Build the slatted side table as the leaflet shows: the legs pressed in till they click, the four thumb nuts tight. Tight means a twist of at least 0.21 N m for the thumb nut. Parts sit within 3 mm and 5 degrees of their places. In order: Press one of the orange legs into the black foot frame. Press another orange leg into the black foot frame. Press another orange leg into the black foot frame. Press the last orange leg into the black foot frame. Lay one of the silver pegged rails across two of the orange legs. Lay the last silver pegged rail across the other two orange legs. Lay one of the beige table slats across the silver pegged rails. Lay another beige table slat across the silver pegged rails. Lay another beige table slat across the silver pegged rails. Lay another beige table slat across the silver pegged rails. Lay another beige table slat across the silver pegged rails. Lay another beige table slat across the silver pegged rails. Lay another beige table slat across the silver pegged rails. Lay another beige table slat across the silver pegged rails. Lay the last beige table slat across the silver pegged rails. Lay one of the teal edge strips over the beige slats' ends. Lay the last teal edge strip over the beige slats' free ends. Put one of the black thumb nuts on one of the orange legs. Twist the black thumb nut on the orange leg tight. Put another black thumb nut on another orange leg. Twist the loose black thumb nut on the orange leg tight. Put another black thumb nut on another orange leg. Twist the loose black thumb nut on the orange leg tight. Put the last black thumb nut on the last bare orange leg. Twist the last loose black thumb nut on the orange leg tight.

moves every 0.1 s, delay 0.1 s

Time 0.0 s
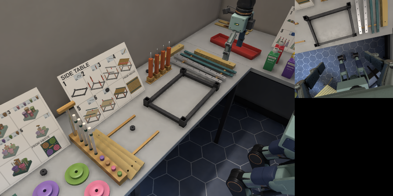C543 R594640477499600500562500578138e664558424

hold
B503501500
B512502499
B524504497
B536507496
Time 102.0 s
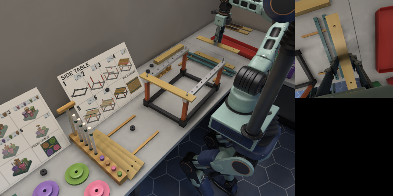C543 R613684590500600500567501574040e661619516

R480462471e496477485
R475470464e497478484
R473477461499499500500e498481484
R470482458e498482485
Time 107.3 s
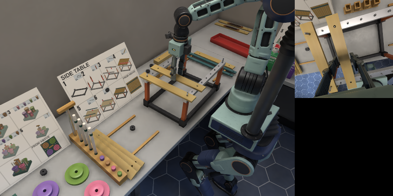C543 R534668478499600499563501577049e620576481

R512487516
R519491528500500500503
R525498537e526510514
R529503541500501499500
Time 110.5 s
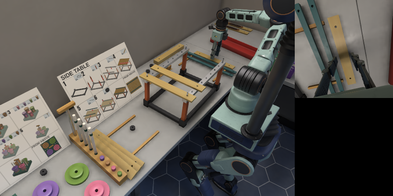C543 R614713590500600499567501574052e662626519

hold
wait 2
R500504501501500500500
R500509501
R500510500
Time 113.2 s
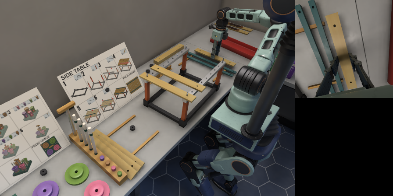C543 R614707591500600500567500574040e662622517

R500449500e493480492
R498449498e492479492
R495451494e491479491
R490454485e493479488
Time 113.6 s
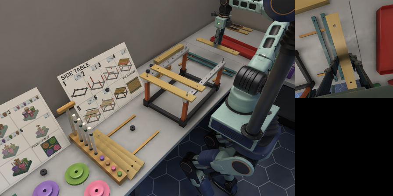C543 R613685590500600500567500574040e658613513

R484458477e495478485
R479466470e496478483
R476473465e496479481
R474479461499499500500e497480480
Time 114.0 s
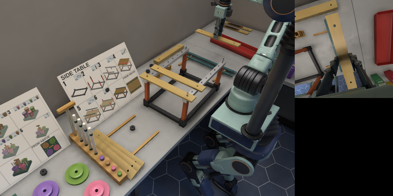C543 R607670581500600501567499574040e657606508

R473483460e497482481
R471487459e497483482
R471491459e496485483
R471493458499499500500e495486483
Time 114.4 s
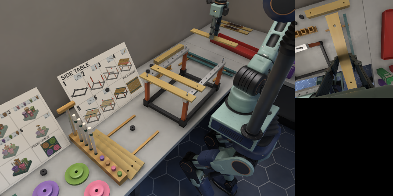C543 R595662564500600501566499575040e656597499

R471495457e495487485
R471496457e494488486
R471498458499499501500
R470499457
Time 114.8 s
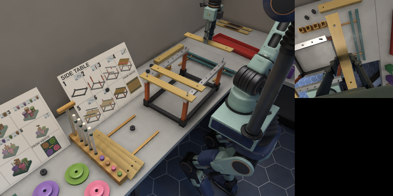C543 R581659543500600501566499575040e652590490

R470499458
R470500458
R471500458499499500500
R471499458
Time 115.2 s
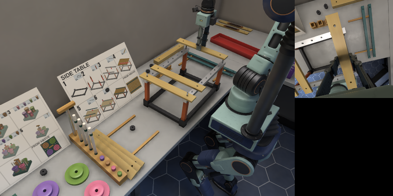C543 R570659526500600501565499576040e648586486

R471499458499499501500
R471501459
R472503460499499501500
R476507465
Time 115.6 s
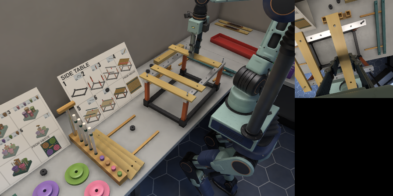C543 R557659508500600500564500577040e642582483

R482510474
R488511484
R494510492
R498508497
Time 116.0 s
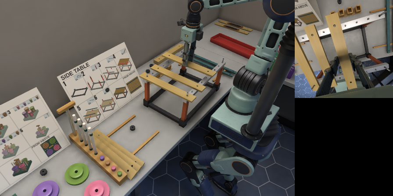C543 R549663495500600500564500577040e634579481

R499505500
hold
R500500500
hold
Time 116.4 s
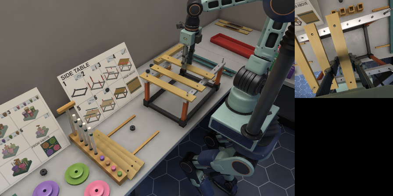C543 R548665495500600499564501577040e634578481

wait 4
R500501500
R501504500500499500500
R501505499
R500505499
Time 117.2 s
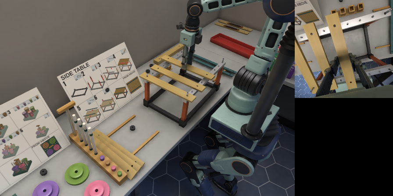C543 R549667495500600499563501578040e634579481

R500505500
R500506500
R500505500
R500504500
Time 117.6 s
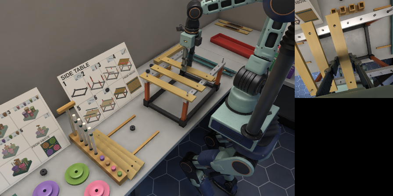C543 R549669495500600499563501578040e634578481

R500503500
hold
hold
hold
R500501500500500500514
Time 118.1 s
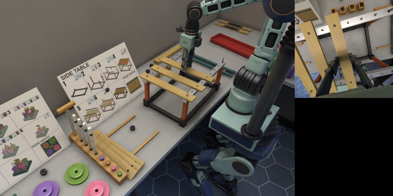C543 R549670495500600500563500578040e633578481

R500501500500500500509
hold
hold
R500496500
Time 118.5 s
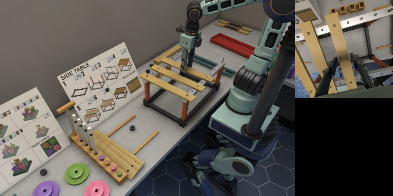C543 R549670495500600500563500578049e633578481

R500489501500499500500
R499486508500497500500
R498487519500493500500
R497491533500487500503
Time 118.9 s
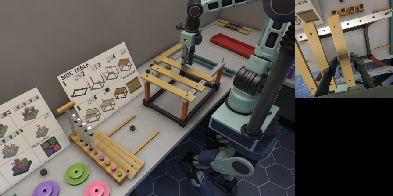C543 R548666496499600500561500579049e634579482

R496495545500482500500
R495498551500480499500
R495500553500480500500
R495500553501480500500
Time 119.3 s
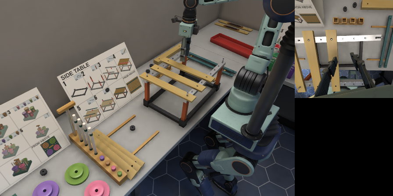C543 R546664517500600499537501593052e630583494

R495500554501479500500
R494501554501479500500
R495501553501479501500
R495501554502479501500e490526533
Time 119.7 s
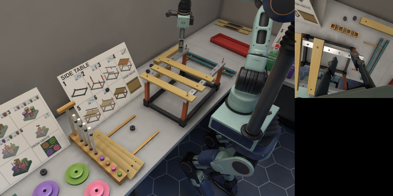C543 R544664537501600498510502599052e626590506

R495502555502479501500e487528532
R494505554501480500500e483528529
R494507553501480500500e480527525
R495511553502480500500e478528523
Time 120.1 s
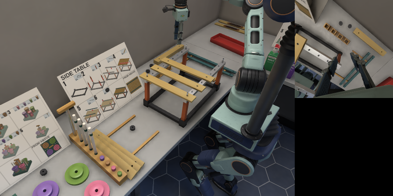C543 R542665560500600498479502598052e620603520

R495514552502480501500
R495518551501480501500
R495522549501481500500
R495528545502483500500
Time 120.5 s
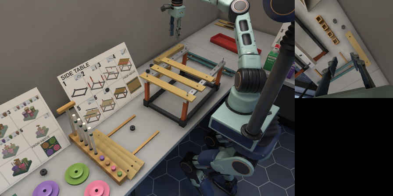C543 R540672585500600498448502585052e605619532

R496535542502485501500
R497540535502487501500
R497545529502489501500
R497544520501493500500
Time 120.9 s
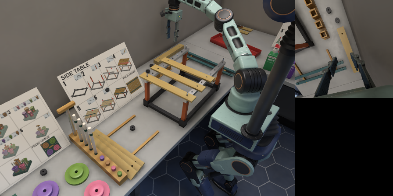C543 R538689602500600499430501571052e593633536

R498539513501496500500
R499532507e505517505
R500523503
R499513502501500501500
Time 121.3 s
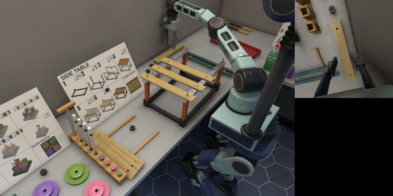C543 R538705606501600499426501567052e592641538

R499507501
R500504500
hold
hold
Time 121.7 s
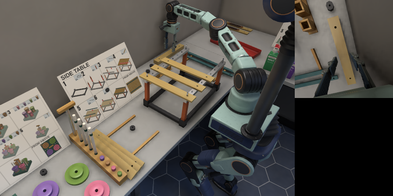C543 R538708606500600500426500567052e593642538

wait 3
R500505500
R500510500
R500511500
R500508500
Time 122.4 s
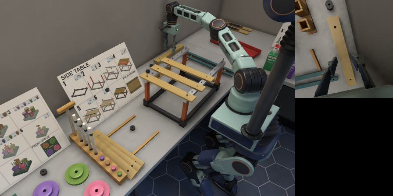C543 R538710606500600500426500567052e594642538

R500506500
R500505500
hold
hold
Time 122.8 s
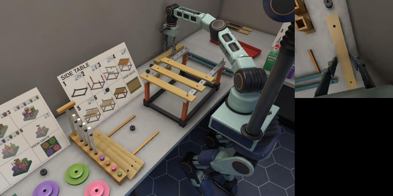C543 R538713606500600500426500567052e594644539

R500499500500500500460
R500499500500500500460
R500500500500500500460
R500500500500500500460
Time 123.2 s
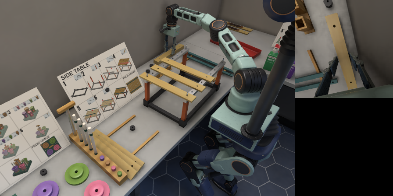C543 R538713606500600500426500567042e594644539

R500500500500500500490
R500500500500500500490
R500500500500500500490
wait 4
R501494498
R502486496
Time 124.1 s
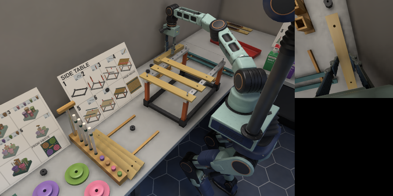C543 R538713606500600500426500567040e594643539

R505475491
R507467485
R510460480e524474496
R511455477e524473494
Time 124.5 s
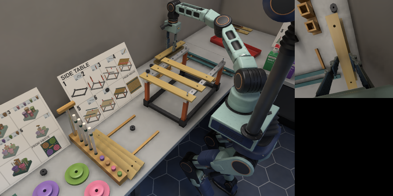C543 R539703603500600500426500567040e600636538

R511452476e521471491
R511451475e518471489
R512455473499502499500e518472487
R512458469499506499500e519472485
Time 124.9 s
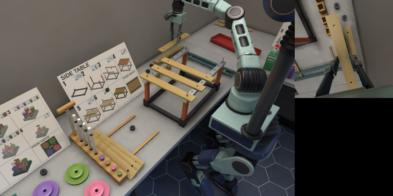C543 R544683593500600501426499567040e610623534

R511461464499511500500
R512466459499516500500
R512472455499521500500
R511477452498524500500
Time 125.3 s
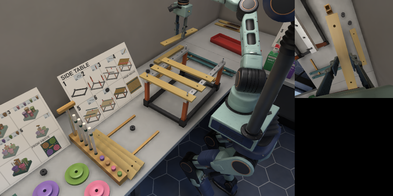C543 R550665575500600501441499580040e624606523

R511481449498527500500e523471470
R511484448498529500500e522472466
R511488448499531501500e519470461
R510491447499532501500
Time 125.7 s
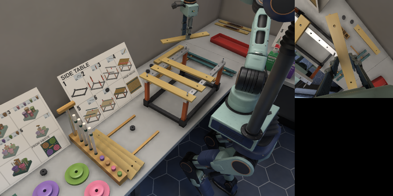C543 R555658556500600501473499596040e631596512

R510494447498532500500
R509497447498534500500
R509500447499535500500e509480450
R509505448499534500500e511486456
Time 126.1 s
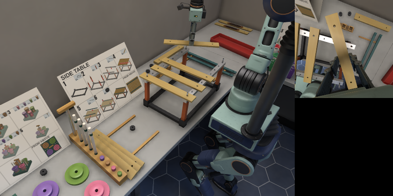C543 R559655533499600501521499598040e637583490

R507512456498528501500
R505518468498521501500
R503518482499513500500
R501515492499506500500
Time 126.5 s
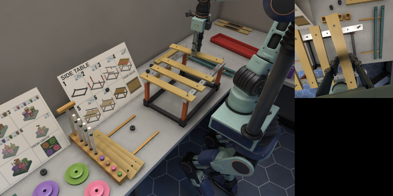C543 R562660515499600501559500581040e642579476

R500510497
R500506499
hold
hold
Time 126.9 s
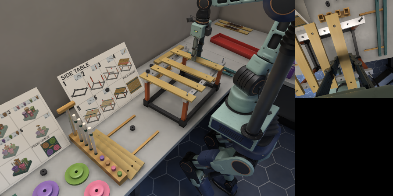C543 R563665512499600500563501578040e642579475

hold
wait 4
R500501500
R500504500501501500500
R500505500
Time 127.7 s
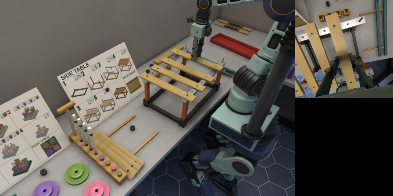C543 R563666512499600500564501577040e642579475

R500505500
R500505500
R500506500
R500505500
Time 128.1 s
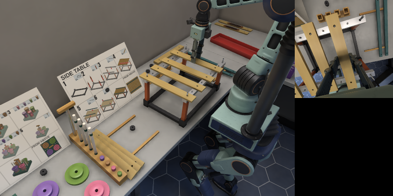C543 R563668512499600501564500577040e641579475

R500505500
R500503500
hold
R500500500
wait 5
R500500500500500500514
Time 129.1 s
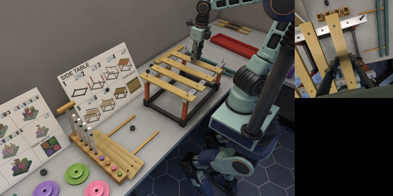C543 R563670512499600501564500577040e641579475

R500500500500500500509
hold
hold
R500496500
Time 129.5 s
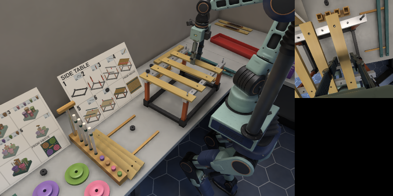C543 R563670512499600501564500577049e641579475

R500487501
R499478505500497500500
R498472514500491500500
R495474526500483500503
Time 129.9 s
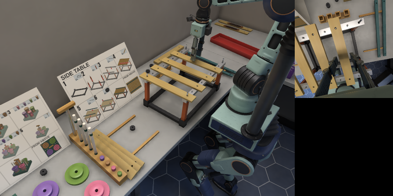C543 R563663514499600501561500579049e642579476

R493482539500475500500
R490490549500468499500
R490497552500467499500
R490501553500466500500
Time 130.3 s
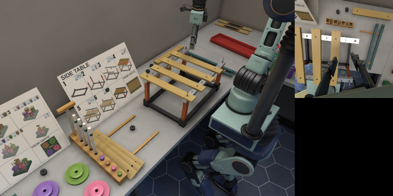C543 R559656532499600500525501597052e638582487

R490505553501467500500
R489507553502468500500
R488509552501469501500e485533544
R489513551501471501500e483533540
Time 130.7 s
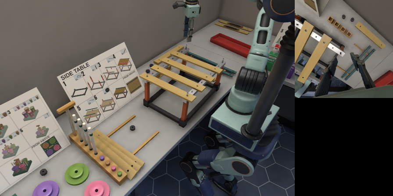C543 R554658557500600498470501596052e630597513

R489517551502473500500e479532535
R488520549502475500500
R488524546502478500500
R488529543502481500500
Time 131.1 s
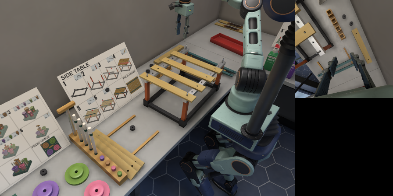C543 R549667578500600499437501578052e619611527

R487535539502486501500
R487540535501491501500
R488543529e481531515
R488546525502499500500e484531513
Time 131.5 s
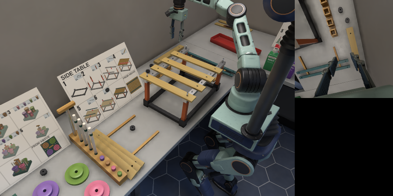C543 R544684593500600498426501567052e608624534

R489547525
R489544523
R491539520501500501500
R493530516
